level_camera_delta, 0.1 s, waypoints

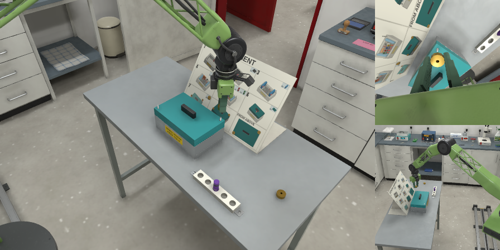R 115 659 787, 0 100 0, 1 0 -100, 28. Base. Camera 818, -1 68 73, 100 1 0

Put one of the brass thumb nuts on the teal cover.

R500500500499500500472 B500500500
